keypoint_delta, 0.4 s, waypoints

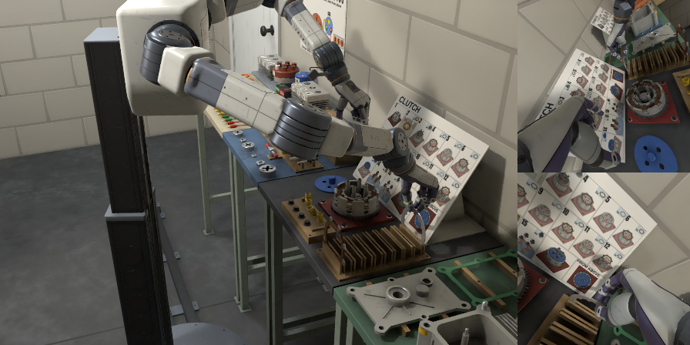R 377 761 1252, -1 100 0, 95 1 32, 6, tips 15 36 124, 24 57 126, 7 57 125, -10 40 66, -22 39 59. L 263 684 1581, 0 100 0, -76 0 66, 50, tips 15 -2 125, 15 -92 126, 7 -43 74, -10 -41 66, -22 -39 59. Base. Camera 1746, -1 46 89, 100 2 0

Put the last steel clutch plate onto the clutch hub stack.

R499508500507501502496500499t500507500i500494499m499493500l500500500 L500500500496500503503500497t499501500i500499500m500500499r500500500l500500500
